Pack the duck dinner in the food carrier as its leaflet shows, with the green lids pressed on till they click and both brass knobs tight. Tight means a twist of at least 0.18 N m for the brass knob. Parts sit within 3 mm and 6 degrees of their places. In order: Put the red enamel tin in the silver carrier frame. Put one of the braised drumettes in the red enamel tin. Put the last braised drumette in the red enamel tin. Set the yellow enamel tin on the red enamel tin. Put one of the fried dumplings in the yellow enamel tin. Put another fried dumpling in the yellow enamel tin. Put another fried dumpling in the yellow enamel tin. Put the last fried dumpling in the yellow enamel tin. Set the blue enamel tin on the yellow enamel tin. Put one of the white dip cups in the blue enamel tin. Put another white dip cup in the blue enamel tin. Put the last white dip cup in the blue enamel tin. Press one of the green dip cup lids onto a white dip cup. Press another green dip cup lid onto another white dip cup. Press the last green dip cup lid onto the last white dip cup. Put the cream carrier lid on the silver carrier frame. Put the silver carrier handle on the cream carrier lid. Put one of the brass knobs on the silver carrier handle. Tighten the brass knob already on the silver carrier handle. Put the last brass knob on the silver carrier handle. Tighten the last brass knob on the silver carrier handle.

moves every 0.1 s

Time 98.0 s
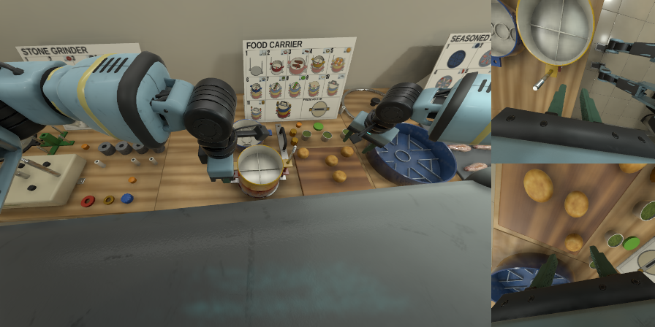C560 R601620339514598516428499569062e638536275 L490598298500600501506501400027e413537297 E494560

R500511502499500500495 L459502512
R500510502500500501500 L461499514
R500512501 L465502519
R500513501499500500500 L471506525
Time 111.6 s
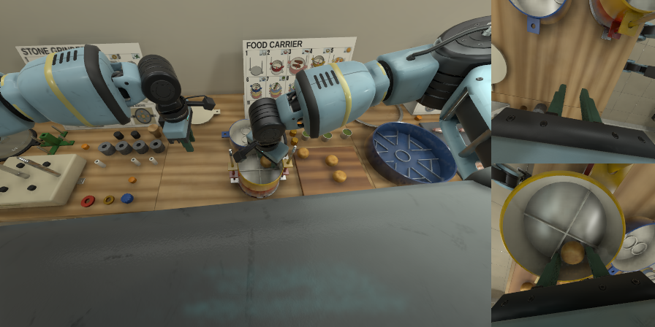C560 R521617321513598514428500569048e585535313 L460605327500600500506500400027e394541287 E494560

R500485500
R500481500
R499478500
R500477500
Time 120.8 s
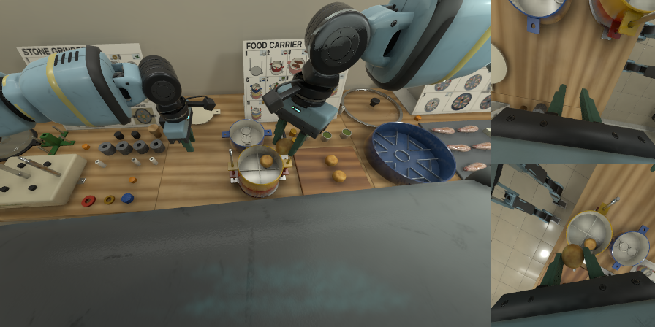C560 R526582308487598486429500570038e609523302 L460605327500600500506500400027e394541287 E494560

R457504495e461495519
R461506495e463498516
R467513495e469504514
R480523497e480509509
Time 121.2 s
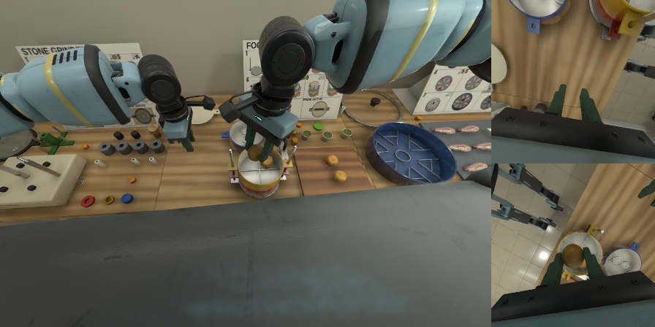C560 R508586305487598486428500570038e593521309 L460605327500600500506500400027e394540287 E494560

R493534499
R499536501
R501539500
R501529501
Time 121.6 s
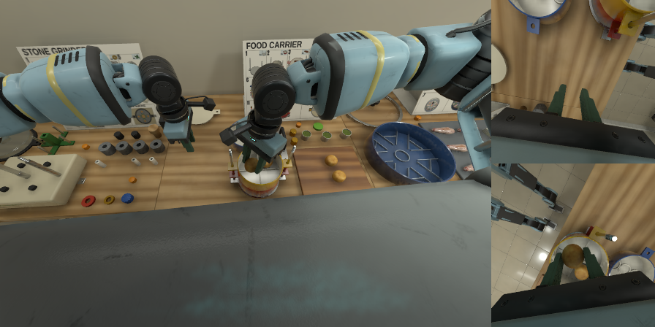C560 R507602306486598486429500570038e590530312 L460605327500600500506500400027e394541287 E494560

R501520500
R501511500e499502501
hold
hold
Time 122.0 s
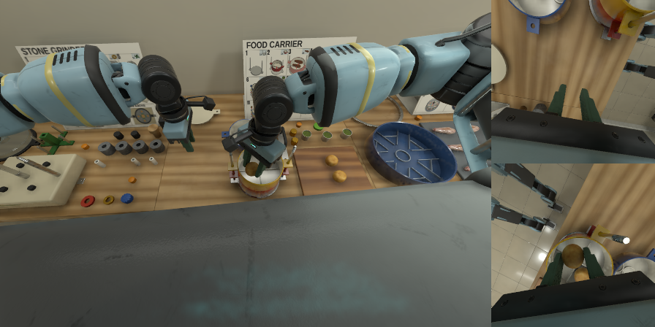C560 R507606306486598486429500570038e589532312 L460605327500600500506500400027e394541287 E494560

hold
R500500500
R500502500
R500504500
R500506500
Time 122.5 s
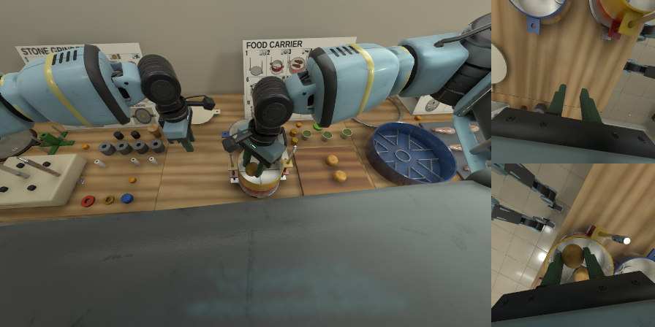C560 R507606306486598486429500570038e589533312 L460605327500600500506500400027e394541287 E494560

R500506500
R500505500
R500505500
R500505500
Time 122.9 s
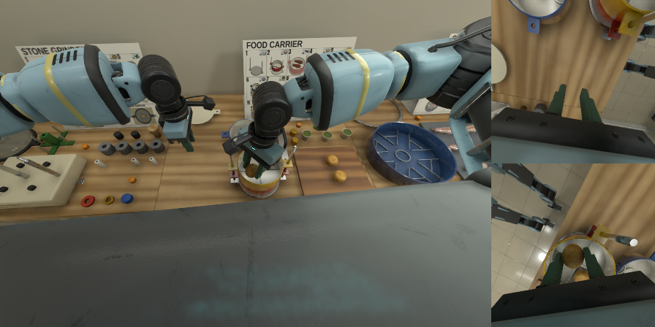C560 R507609306486598486429500570038e589534312 L460605327500600500506500400027e394541287 E494560

R501505500
R501505500
R500506500
R500506500
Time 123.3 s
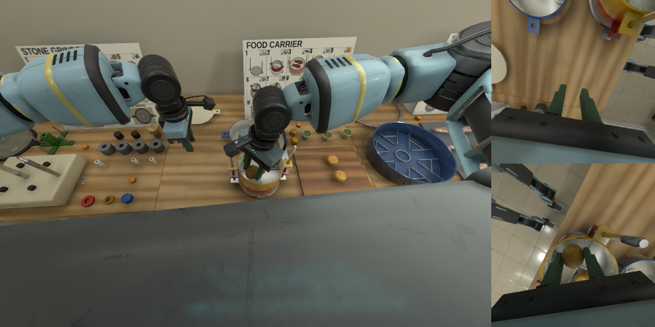C560 R507611306486598486429500570038e589536312 L460605327500600500506500400027e394541287 E494560

R500506500
R500506501
R500506501
R500506500
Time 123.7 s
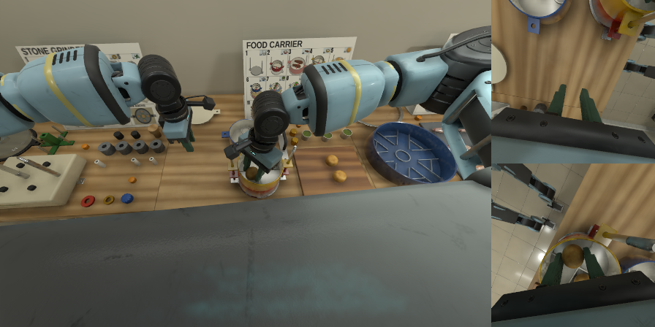C560 R508614306486598486429500570038e589537312 L460605327500600500506500400027e394541287 E494560

R500505500
R500505500
R500506501
R500506500
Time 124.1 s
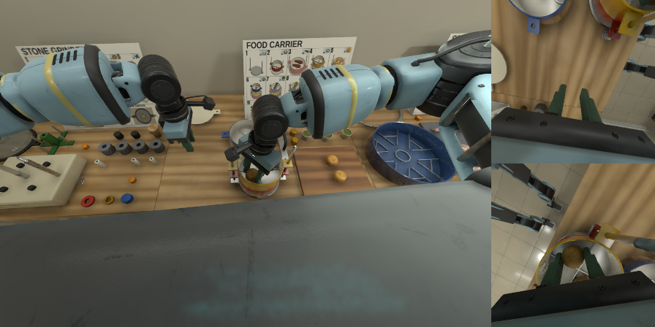C560 R508616306486598486429500570038e588539312 L460605327500600500506500400027e394541287 E494560

R500505500
R500503500
hold
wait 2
R500501499
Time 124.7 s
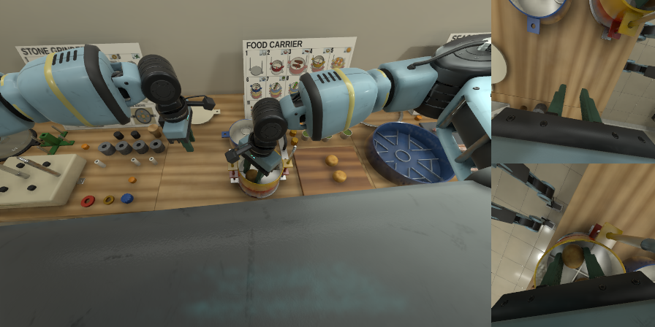C560 R508618306486598486429500570038e588540313 L460605327500600500506500400027e394541287 E494560

R500502499
R500503499
R501503499
R501503499
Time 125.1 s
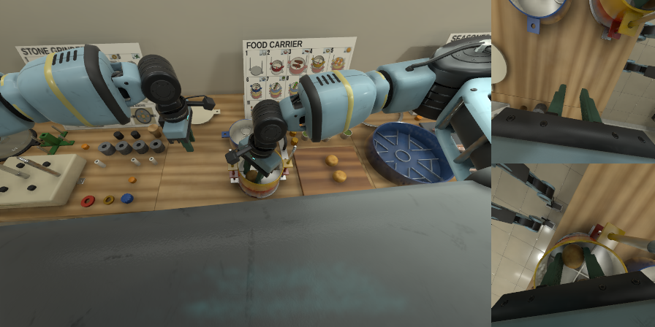C560 R508619306486598486429500570038e588540313 L460605327500600500506500400027e394541287 E494560

R500502500
hold
R499501501
hold
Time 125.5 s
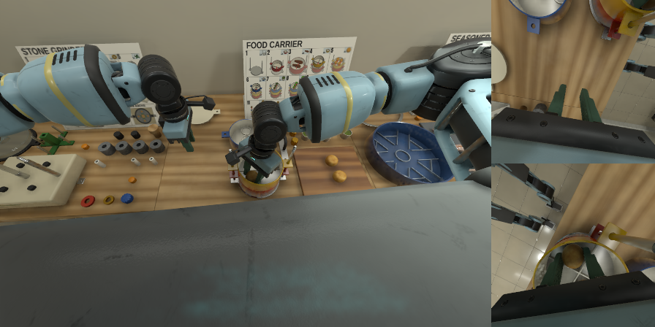C560 R508619306486598486429500570038e588541313 L460605327500600500506500400027e394541287 E494560

hold
hold
R500500500500500500515
R500500500500500500510
hold
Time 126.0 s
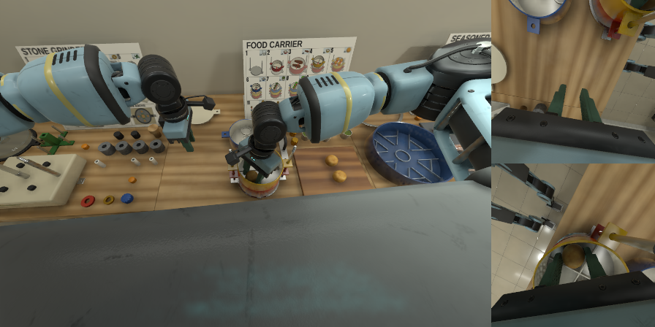C560 R507619306486598486429500570043e588541313 L460605327500600500506500400027e394541287 E494560

hold
hold
R500501500
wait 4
R500494500
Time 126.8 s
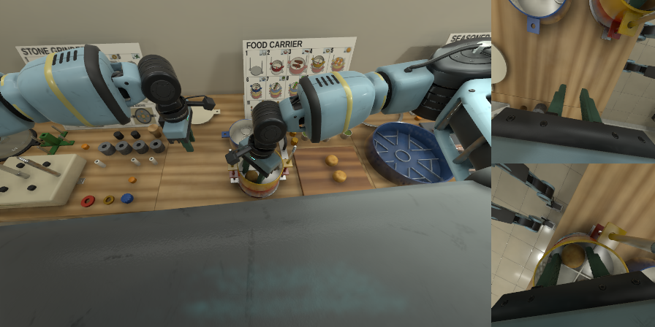C560 R508619306486598486429500570048e588541313 L460605327500600500506500400027e394541287 E494560

R499485500e500488500
R499473500
R499465500500500500503
R499460500
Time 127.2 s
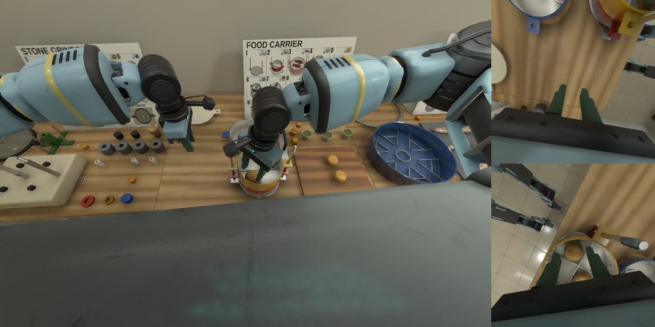C560 R507609306486598486429500570051e589534312 L460605327500600500506500400027e394541287 E494560

R499457500
R500456500e503475496
R501458501500500500504e504475495
R505463502500502500500e508480493
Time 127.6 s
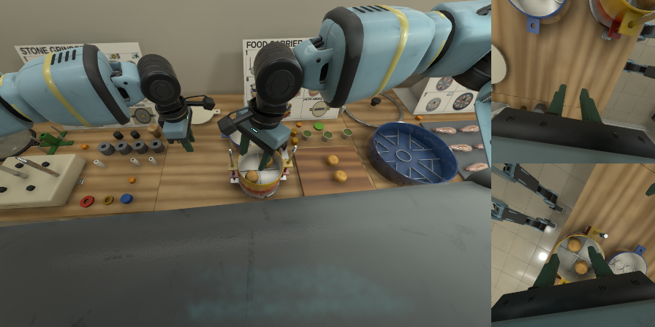C560 R507590306486598486429500570055e591524310 L460604326500600500506500400027e394540287 E494560

R512469504500504500500
R523481509500509500500
R532493514499514500500
R537497516500516500500
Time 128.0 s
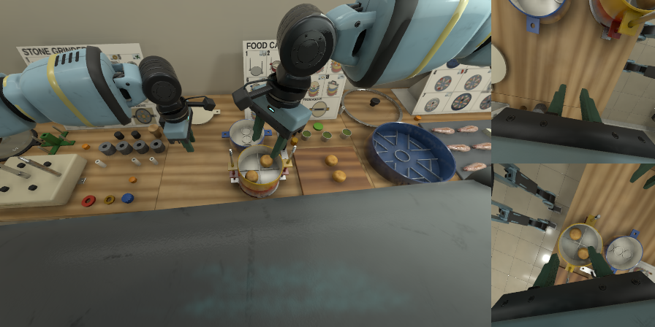C560 R514582309485598488436500577055e601521306 L460606327500600500506500400027e394541288 E494560

R539500516500516499500e536501481
R539499516500516499500e533500480
R538497517500517500500e531502479
R538498517500517500500e530504478
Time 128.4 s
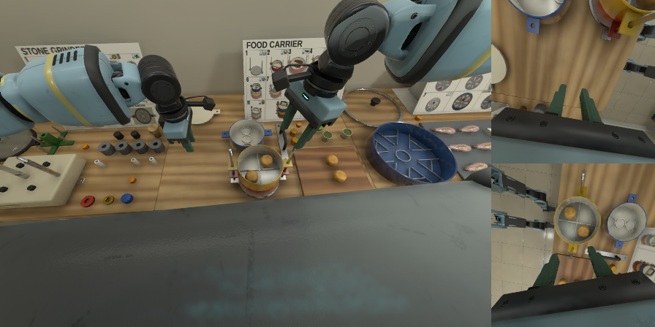C560 R531581316482598492457500590055e616522297 L460605327500600500506500400027e394541287 E494560

R538498517500516500500
R535503513499516500500
R531507511500516499500
R528510509500516499500
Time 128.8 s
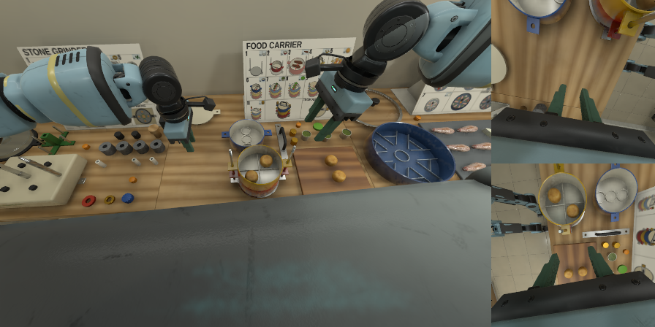C560 R546582323480598496480500598055e626526289 L460606327500600500506500400027e394541288 E494560

R526514506500516500500
R526516505500517500500
R526516504500517500500
R524516502500516500500
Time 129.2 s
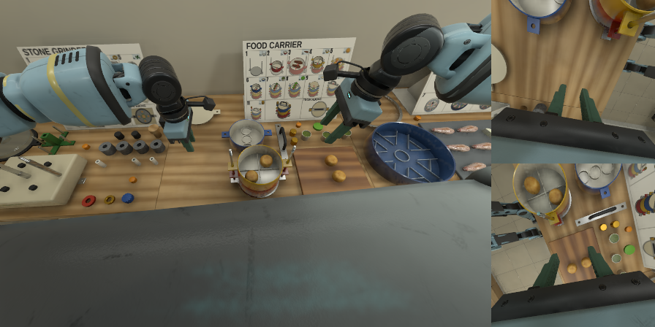C560 R559588326480598501508500600055e633530281 L460606327500600500506500400027e394541288 E494560

R523515501500516499500
R524514502501516499500e511504484
R526515503501516500500
R526515504500516500500
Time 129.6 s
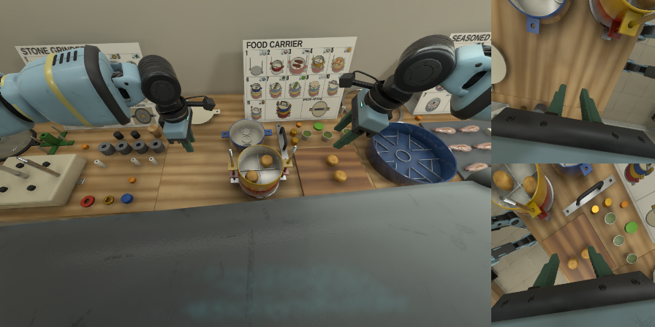C560 R570594326481598507532500595055e639532273 L460605326500600500506500400027e394541287 E494560

R526514504500517500500
R525515504500517500500
R524515504500516500500
R522519503500514500500
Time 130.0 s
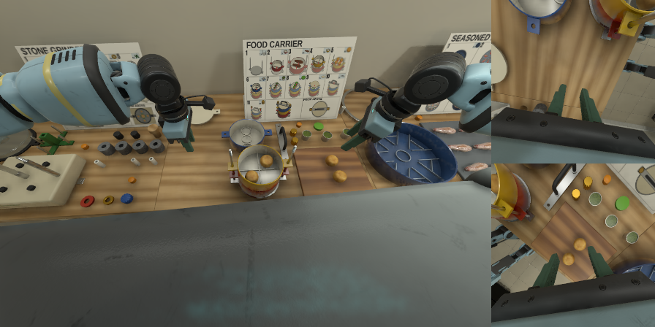C560 R581601328483598511554500584055e642536267 L460604327500600500506500400027e394540287 E494560

R518523502500511500500
R510531501500507500500
R503535501
R500530501e497503507
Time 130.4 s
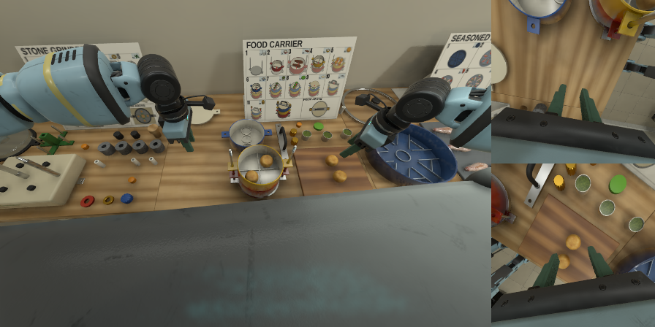C560 R586613329485598512563500577055e643539266 L460604327500600500506500400027e394541287 E494560

R500520500
R501509500
hold
R500500500
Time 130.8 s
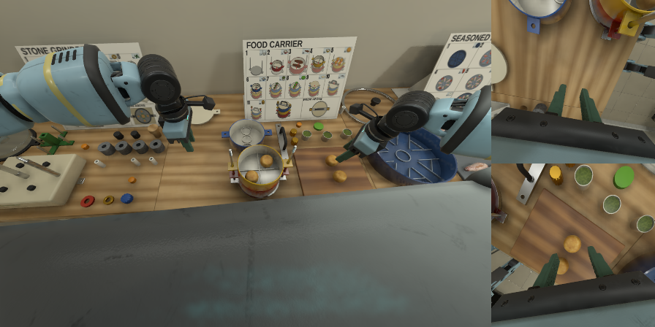C560 R586619329485598513563500577055e642540267 L460605327500600500506500400027e394541287 E494560

hold
R499501500
R499504500
R499509500
R498516501
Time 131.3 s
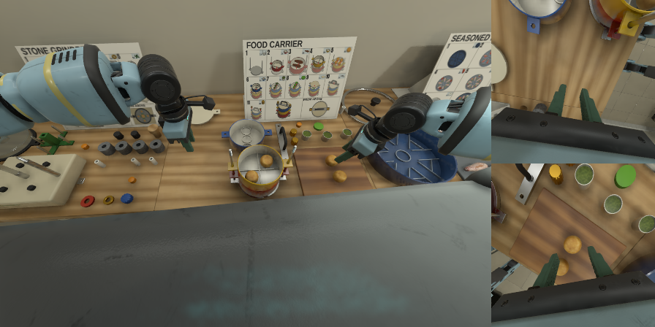C560 R586621329485598513563500577055e642540268 L460605327500600500506500400027e394541287 E494560

R497522501
R497523502
R497522503
R497518502
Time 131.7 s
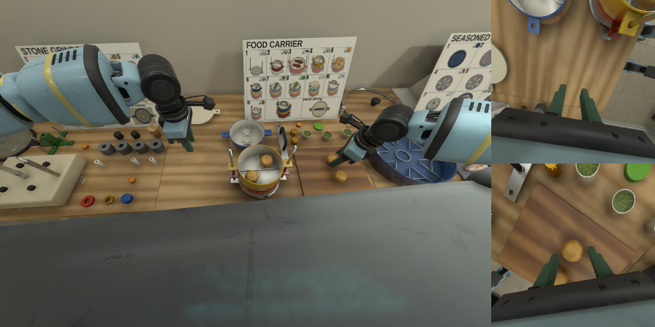C560 R584630330485598512563500577055e640543272 L460605327500600500506500400027e394541287 E494560

R498512502
R499506501
hold
hold
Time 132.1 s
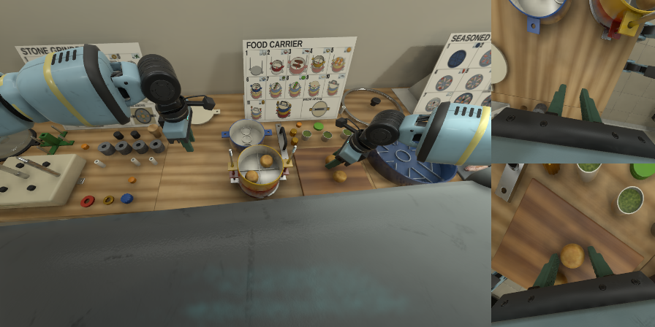C560 R584634330485598513563500577055e639544274 L460605327500600500506500400027e394541287 E494560

hold
R500500500500500499497
R500500500500500499496
R499500500500500500497
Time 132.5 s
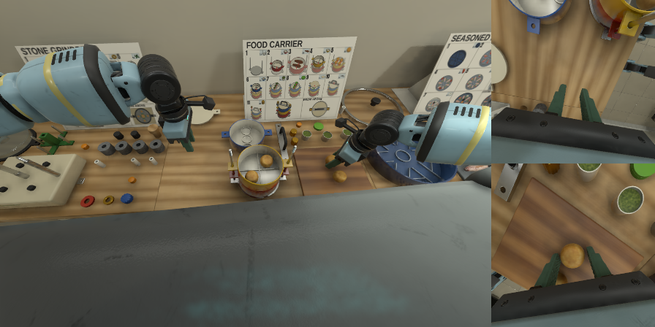C560 R584634330485598513563500577049e639544274 L460605327500600500506500400027e394541287 E494560

hold
R500500500500500500497
hold
R500500500500500500497
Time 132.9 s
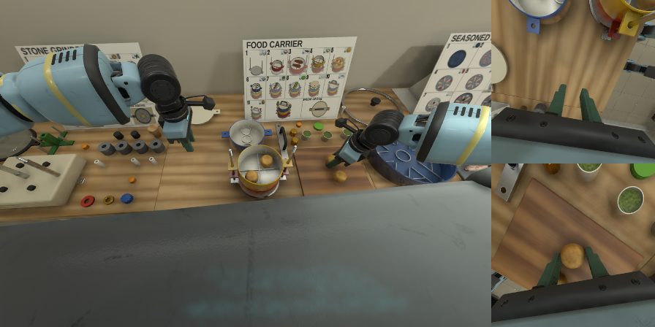C560 R584634330485598513563500577043e639544274 L460605327500600500506500400027e394541287 E494560

hold
R500500500500500500497
hold
hold
hold
R500500500500500500497
R500500500500500500496
R500500500500500500508
hold
R500500500500500500508
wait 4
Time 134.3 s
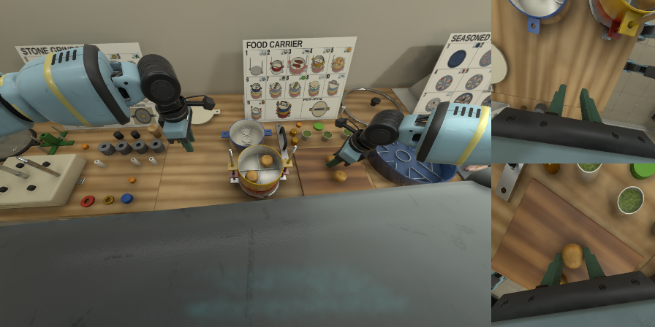C560 R584634330485598513563500577038e639544274 L460605327500600500506500400027e394541287 E494560

R500492500
R500484500
R500473500
R498466499e504488492
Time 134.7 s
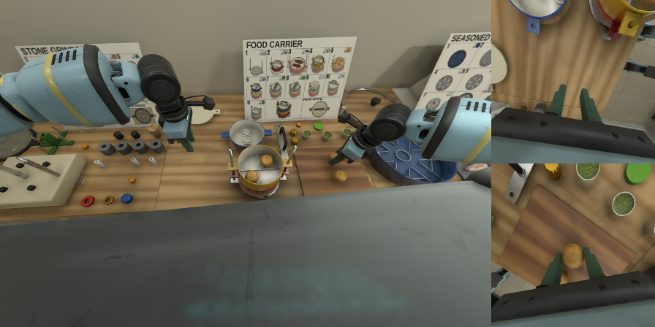C560 R584627330485598513563500577038e640542272 L460605327500600500506500400027e394541287 E494560

R494462498
R489462497
R483464496
R478461498
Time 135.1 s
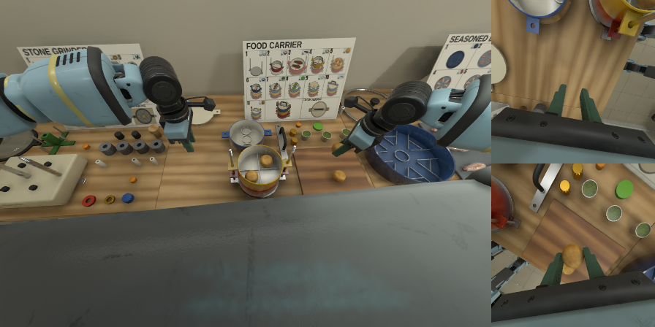C560 R579612330485598513563499577038e641538271 L460606327500600500506500400027e394541288 E494560

R477462499
R478463499e492485512
R477463499e491483513
R477464500e491484513
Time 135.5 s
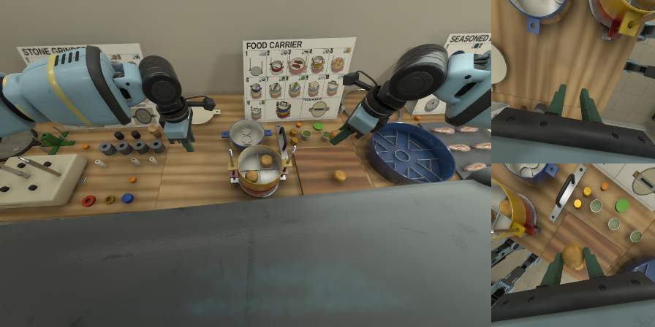C560 R569595329485598513563499577038e638532275 L460605327500600500506500400027e394541287 E494560

R476466499
R474469498
R469478497
R464490494
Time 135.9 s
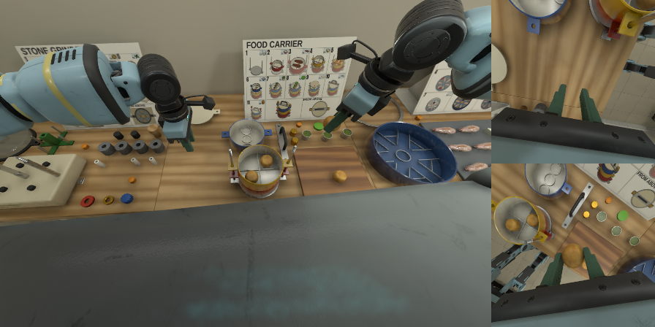C560 R560582328485598513563499577038e632525282 L460604327500600500506500400027e394540287 E494560

R460496493e477487524
R458497493e473486525
R457497492e470487525
R457497492
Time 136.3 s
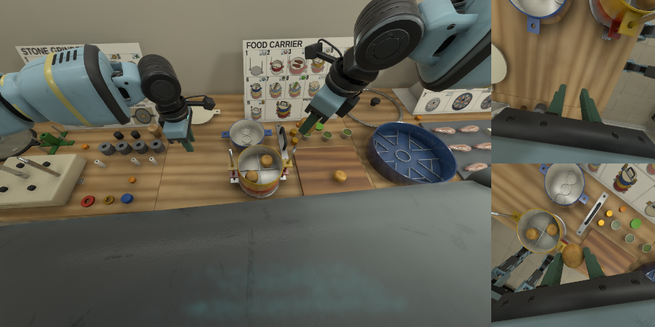C560 R540580324486598513563499577038e621520293 L460605327500600500506500400027e394541287 E494560

R457499493
R457502494
R456503496e461494522
R457505497e460494519
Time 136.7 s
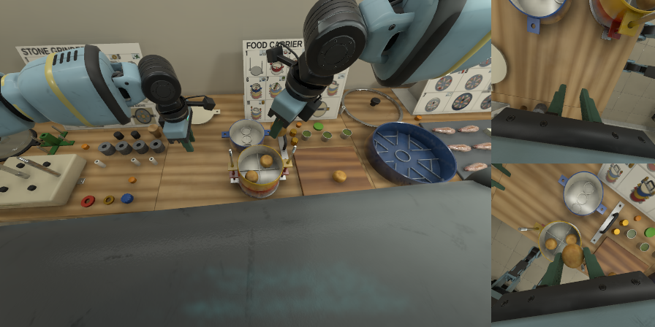C560 R521580321485598513563500577038e604516302 L460605327500600500506500400027e394541287 E494560

R461509497e462499517
R465512498e467502514
R479530497e477514512
R490534499e488516508
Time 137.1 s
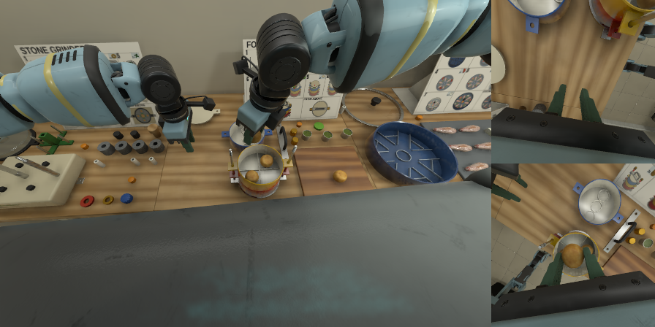C560 R508585320486598512563500577038e590518309 L460605326500600500506500400027e394540287 E494560

R498541499e494520507
R500540498e496522506
R500525500e498513503
R501520500
